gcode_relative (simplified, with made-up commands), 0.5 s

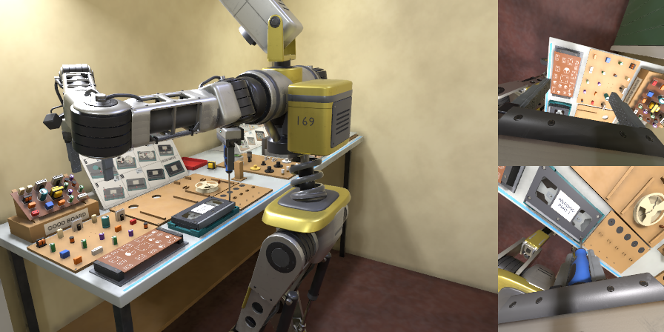R 236 -22 964, 2 0 -100, 78 -63 2, 25. L 335 383 1043, 0 0 -100, 100 -1 0, 110. Base. Camera -421 881 1304, 52 -80 -30, -84 -54 -2

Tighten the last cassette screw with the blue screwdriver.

T1 G91 G1 X-0.2 Y0.6 Z-0.2 A0.7 B0.2 C-64.1 S15.2
